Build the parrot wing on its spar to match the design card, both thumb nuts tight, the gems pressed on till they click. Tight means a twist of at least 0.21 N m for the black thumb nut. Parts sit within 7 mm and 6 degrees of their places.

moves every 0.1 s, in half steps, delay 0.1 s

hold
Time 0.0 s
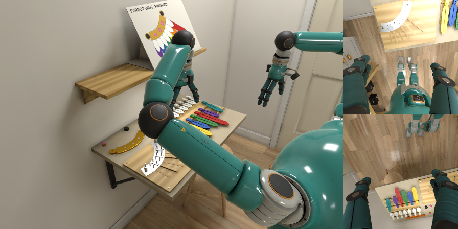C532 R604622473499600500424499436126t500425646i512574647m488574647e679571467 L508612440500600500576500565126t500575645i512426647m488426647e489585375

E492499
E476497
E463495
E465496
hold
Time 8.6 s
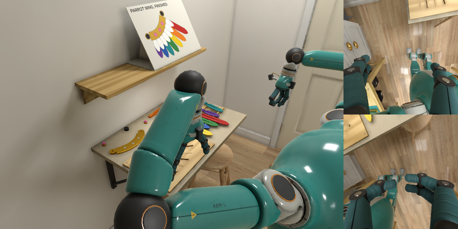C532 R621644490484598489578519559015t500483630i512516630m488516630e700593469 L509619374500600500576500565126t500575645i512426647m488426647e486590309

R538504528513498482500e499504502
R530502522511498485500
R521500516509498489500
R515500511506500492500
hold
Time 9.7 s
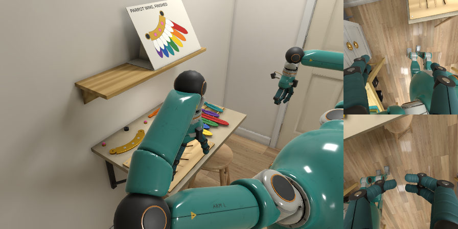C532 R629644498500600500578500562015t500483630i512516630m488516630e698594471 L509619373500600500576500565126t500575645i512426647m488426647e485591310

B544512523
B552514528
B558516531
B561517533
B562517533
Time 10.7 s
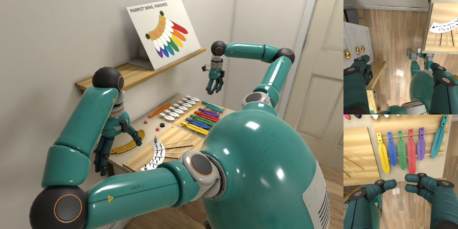C532 R550645529500600500564500577015t500483630i512516630m488516630e624594515 L458620382500600500561500579126t500575645i512426647m488426647e449591314

B522505512
B510502506
hold
hold
hold
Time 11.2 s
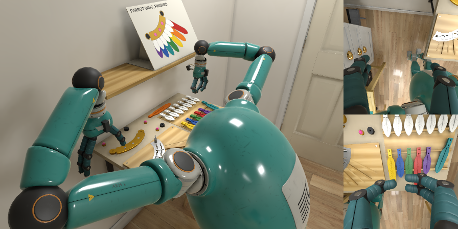C532 R535645532500600500561500579015t500483630i512516630m488516630e609594522 L448620382500600500558500582126t500575645i512426647m488426647e442591314

hold
hold
hold
hold
E500502
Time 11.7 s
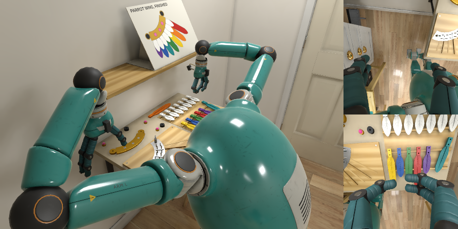C532 R536644532500600500561500579015t500483630i512516630m488516630e609594521 L449619382500600500558500582126t500575645i512426647m488426647e442591314

E500511
E500520
E500519
hold
hold
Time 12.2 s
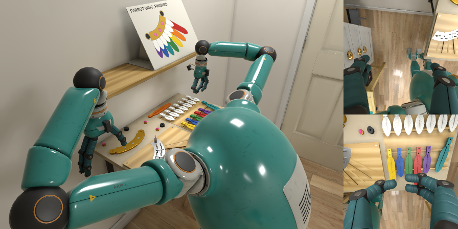C532 R535644532500600500561500579015t500483630i512516630m488516630e609594521 L449619382500600500558500582126t500575645i512426647m488426647e442591314

hold
hold
hold
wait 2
R500510500e500502497 L499510502e493514505
R500526500498500499500e498506493 L499526502498500499500e484538510
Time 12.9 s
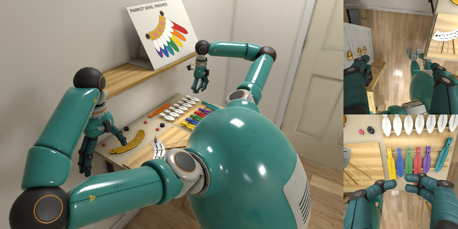C532 R535645532500600500561500579015t500483630i512516630m488516630e609594521 L449620382500600500558500582126t500575645i512426647m488426647e442591314

R500542500e496512489 L497542500e480558512
R499550502e497512485 L499550502e481564511
R500550500e499510482 L500550500e484564508
R500544500e498510480 L501544498e484560508
R500538500502500501500e498512480 L501540498e487556507
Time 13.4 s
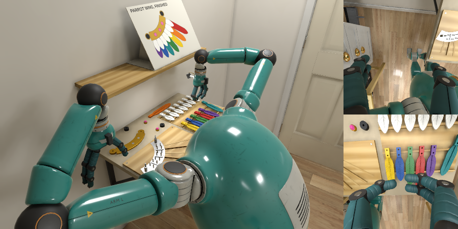C532 R535657532501600499561500579015t500483630i512516630m488516630e609596518 L448632382501600499558500582126t500575645i512426647m488426647e438604316

R500530500e498512480 L501530498e487550510
R500514500e499506482 L501516498502500501500e490534510
Le496514505
hold
L502500501
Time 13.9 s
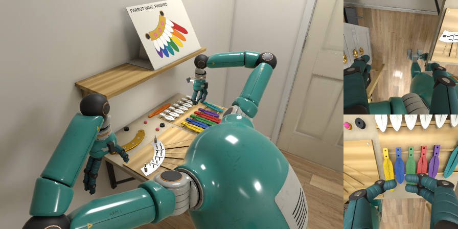C532 R535662532500600500561500580015t500483630i512516630m488516630e608598514 L449637382500600500558500582126t500575645i512426647m488426647e435615318

hold
hold
R503506505
R508512512
R517524527502500501500
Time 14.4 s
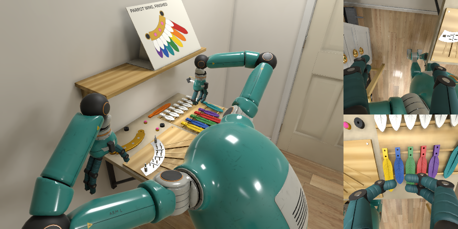C532 R536662532500600500561500579015t500483630i512516630m488516630e608598514 L449637382500600500558500582126t500575645i512426647m488426647e435615318

R526536541
R534548553
R539556560
R543560565
R543560565
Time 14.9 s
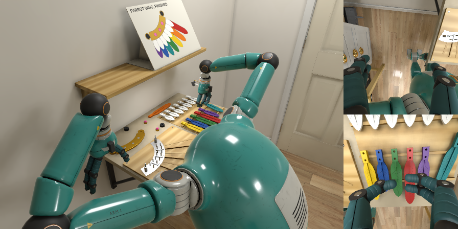C532 R544674545500600499561501580015t500483630i512516630m488516630e610598512 L449637382500600500558500582126t500575645i512426647m488426647e435615318

R541556561503500500500
R536550554
R524538540
R516524525501500498500
R510512513
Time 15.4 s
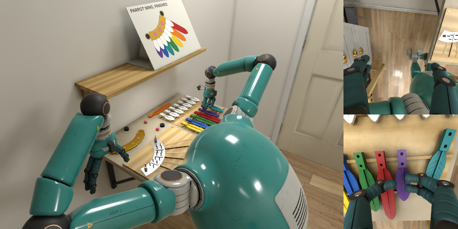C532 R553687558499600500560501580015t500483630i512516630m488516630e609601515 L449637382500600500558500582126t500575645i512426647m488426647e435615318

hold
hold
R500504497
R501510496500498500500
R502518494
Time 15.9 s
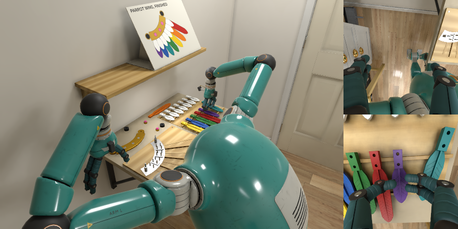C532 R554688559500600500560500580015t500483630i512516630m488516630e608601516 L449637382500600500558500582126t500575645i512426647m488426647e435615318

R502522494
R500518497
R500512500
hold
R500502500
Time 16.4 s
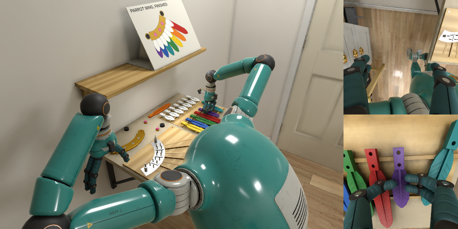C532 R555693559500600500560500580015t500483630i512516630m488516630e608602517 L449637382500600500558500582126t500575645i512426647m488426647e435615318

hold
hold
R500504500
hold
R500504500
Rm500500501
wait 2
R500500500t500505500i500495500m500496501
R501494498
Rm500495500
Rt500503500i500495500m500495500
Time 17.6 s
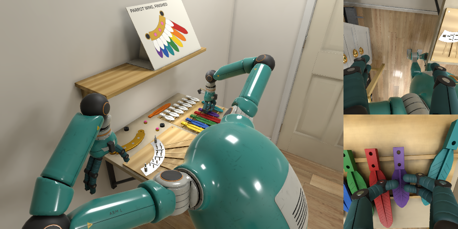C532 R555692558500600500560500580007t500488629i512512630m488512631e608602517 L449637382500600500558500582126t500575645i512426647m488426647e435615318

Rt500503500i500495500m500495500
Rt500503500i500495500m500495500
Rt500504500i500495500m500495500
Rt500504500
Rt500500499i500499499m500499499
R500500500t500503497i500497498m500497498
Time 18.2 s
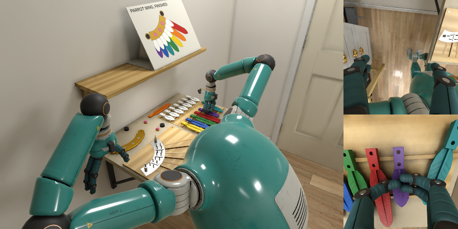C532 R555692558500600500560500580000t500491630i512506631m488506631e608601517 L449637382500600500558500582126t500575645i512426647m488426647e435615318

R500498500t500505495i500495496m500495496
R500492500t500506495
R500484500t500507495i500494497m500494497
R500478500
R500478500
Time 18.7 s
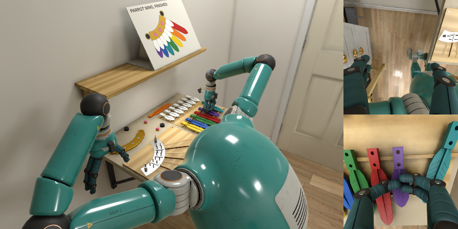C532 R555691558500600500560500580000t500491629i512506630m488506631e608601516 L449637382500600500558500582126t500575645i512426647m488426647e435615318

R499482502
hold
R500498500
hold
hold
R493500489
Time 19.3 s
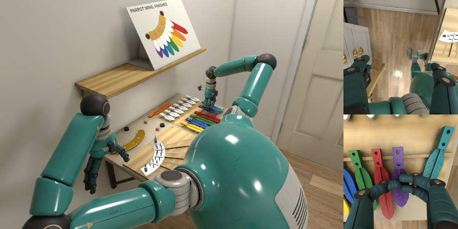C532 R555687559500600500560500580000t500491630i512506631m488506631e609600515 L449637382500600500558500582126t500575645i512426647m488426647e435615318

R483500476
R471498456
R456498437
R445498421e497506508
R442498413
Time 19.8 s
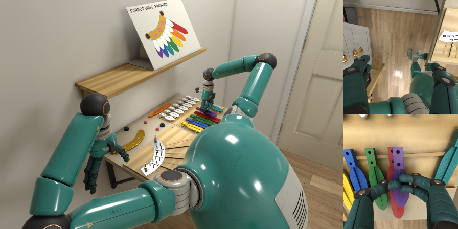C532 R549687550500600501560499580000t500491630i512506631m488506631e608599515 L449637382500600500558500582126t500575645i512426647m488426647e435615318

R439496410497500500500
R440498409
R439498410
R439498410
R441498410497500500500
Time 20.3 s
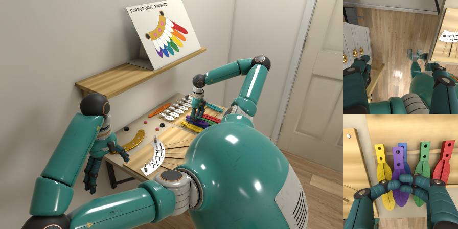C532 R532686526500600501560499580000t500491630i512506631m488506631e604606522 L449637382500600500558500582126t500575645i512426647m488426647e435615318

R441498410
R443496408497502500500e396624566
R445498405498502499500e375608551
R449498403 L498500499
R452498403498500499500
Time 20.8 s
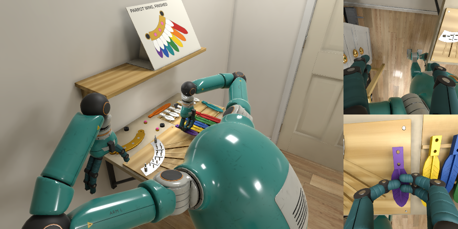C532 R516685502500600501560500580000t500491630i512506631m488506631e581634539 L449637382500600500558500582126t500575645i512426647m488426647e435615318

R452498403
R453498401498500499500e357514483
R453498401e366484472
R453498401498502499500e372474459
R452498403e376488447
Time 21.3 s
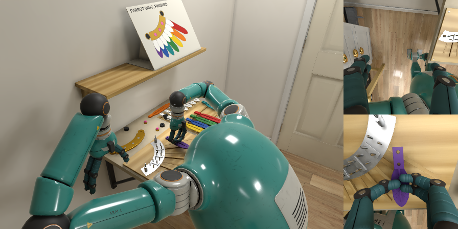C532 R503685476500600501560499580000t500491630i512506631m488506631e542643537 L449637382500600500558500582126t500575645i512426647m488426647e435615318

R452500403e385484439
R454500404e397474433
R455500405e406478425
R459500414
R465502426
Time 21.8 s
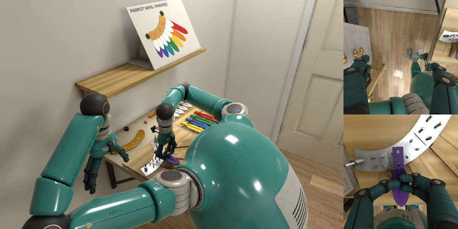C532 R490684450500600501561499579000t500491630i512506631m488506631e511637520 L449637382500600500558500582126t500575645i512426647m488426647e435615318

R474502449
R485502470
R494500488
hold
hold
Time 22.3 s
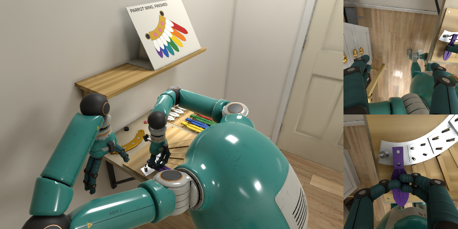C532 R484685438500600500561500579000t500491630i512506631m488506631e501637509 L449637382500600500558500582126t500575645i512426647m488426647e435615318

hold
R500502503
R501504506
R501506508
R499508507
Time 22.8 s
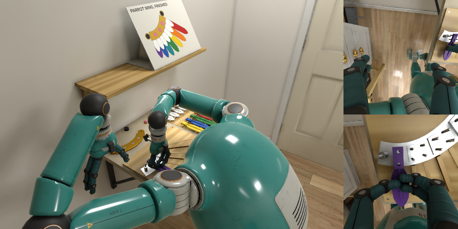C532 R484685438500600500561500579000t500491630i512506631m488506631e502638510 L449637382500600500558500582126t500575645i512426647m488426647e435615318

R499512504
R502516501
R502520501
R500522500
R499520502
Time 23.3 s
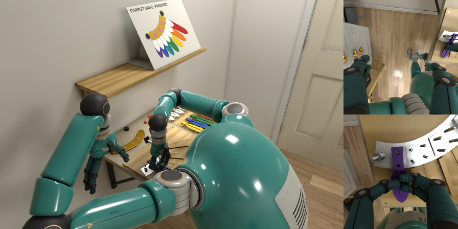C532 R485689439500600500561500579000t500491630i512505630m488506631e502640511 L449637382500600500558500582126t500575645i512426647m488426647e435615318

R499514502
R499508502
hold
hold
hold
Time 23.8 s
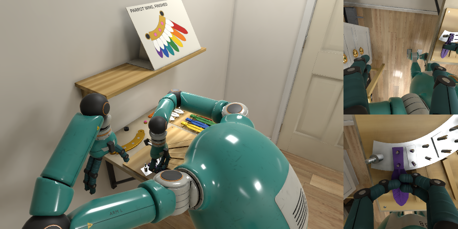C532 R484692439500600500561500579000t500491630i512505631m488505631e503642511 L449637382500600500558500582126t500575645i512426647m488426647e435615318

R500500500t500504498i500497498m500498499
Rt500500499i500499500m500499500
R500498500t500498500i500502500m500502500
Rt500497500i500503500m500503500
R500496500t500495500i500507500m500507500
R500492500i500507500
R500484500t500498500i500505500m500505500
R503476505
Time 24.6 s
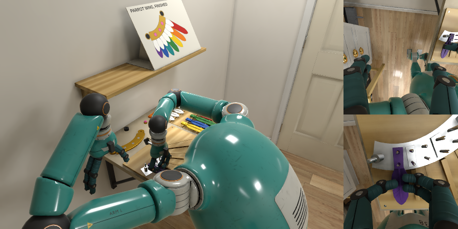C532 R484690439500600500561500579009t500486630i512512631m488511631e503641511 L449637382500600500558500582126t500575645i512426647m488426647e435615318

R509476520501502498500
R520480539
R531488563500502500500
R542494582500504500500
R546500593500504500500
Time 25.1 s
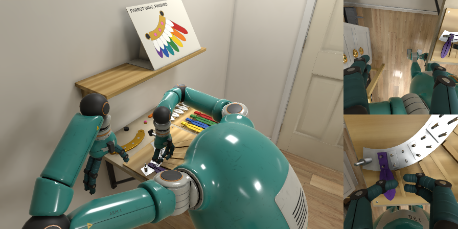C532 R490685450500600500562500578011t500486630i512513631m488513631e509638518 L449637382500600500558500582126t500575645i512426647m488426647e435615318

R546500596500504500500e609490572
R548500597500504500500
R550502598500504500500
R550502598
R550500598500504500500
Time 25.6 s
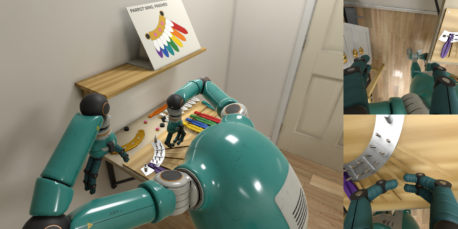C532 R502686473499600500565501576011t500486630i512513631m488513631e540637537 L449637382500600500558500582126t500575645i512426647m488426647e435615318

R550500598502504501500
R551502597503504500500
R551502597503504500500
R551500597502504501500
R552500598502504501500
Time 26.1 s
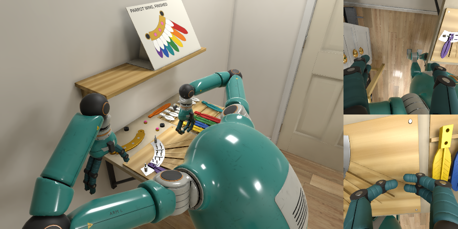C532 R517686502500600500568500574011t500486630i512513631m488513631e579628539 L449637382500600500558500582126t500575645i512426647m488426647e435615318

R552500598500504500500
R551500600500504500500
R551500600503504500500e557454454
R552502598503504500500e544468461
R552500598e533476468
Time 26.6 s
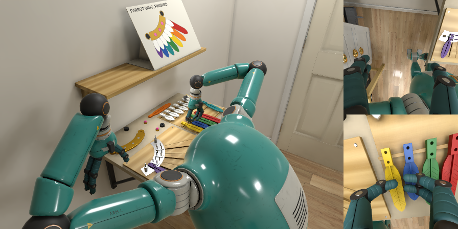C532 R531686528500600500571500571011t500486630i512513631m488513631e603612526 L449637382500600500558500582126t500575645i512426647m488426647e435615318

R552500598502504501500e523480475
R554500596503504500500e517486482
R554502596503504500500e510494490
R554502596
R554502599501504498500
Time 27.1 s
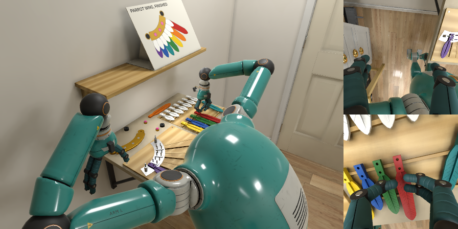C532 R544686551500600500573500569011t500486630i512513631m488513631e609608520 L449637382500600500558500582126t500575645i512426647m488426647e435615318

R552500595501504498500
R549500590503504500500
R543502578
R532502556501502498500
R518500535501502498500
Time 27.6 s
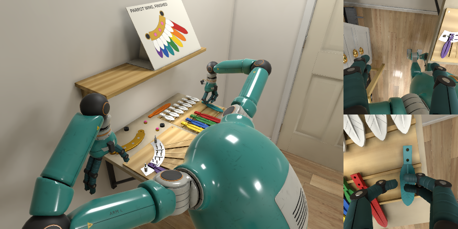C532 R559687577500600500575500566011t500486630i512513631m488513631e607610522 L449637382500600500558500582126t500575645i512426647m488426647e435615318

R508500516
R503500505
R500500500
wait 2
R501504498
R501510496
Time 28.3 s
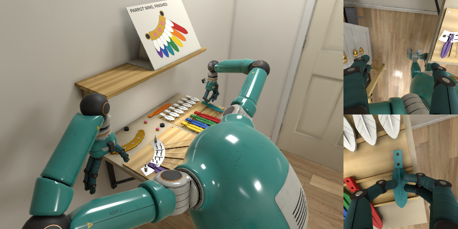C532 R560687580500600500575500566011t500486630i512513631m488513631e606611524 L449637382500600500558500582126t500575645i512426647m488426647e435615318

R502518494
R502522494
R504522495
R501520498
R500514500
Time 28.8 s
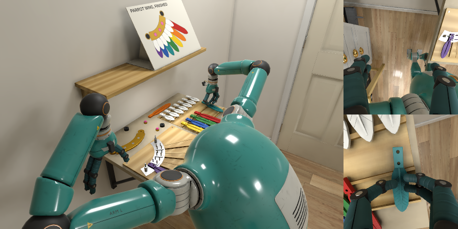C532 R561691579500600500575500566011t500486630i512513631m488513631e606611523 L449637382500600500558500582126t500575645i512426647m488426647e435615318

R498510499
hold
hold
hold
R500498500t500506500i500495500m500495500
R500494500
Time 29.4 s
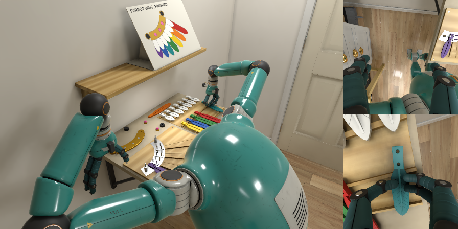C532 R561693579500600500575500566010t500486629i512513631m488513630e606611524 L449637382500600500558500582126t500575645i512426647m488426647e435615318

Ri500495500m500495500
Rt500504500i500494500m500495500
Rt500504500m500495500
Rt500501498i500498498m500498499
R500500500t500504496i500496496m500497497
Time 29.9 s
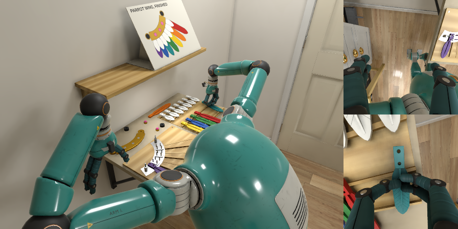C532 R561692579500600500575500566000t500492630i512507632m488507631e606611524 L449637382500600500558500582126t500575645i512426647m488426647e435615318

R500500500t500506494i500495495m500495496
R500496500i500495497m500496497
R500492500m500495497
R500484500t500507496
R500478500
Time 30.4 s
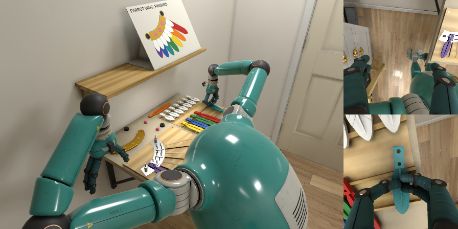C532 R561691579500600500575500566000t500492629i512507630m488507630e606611523 L449637382500600500558500582126t500575645i512426647m488426647e435615318

R500478500
R500484500
R500492500500498500500
hold
R500500500
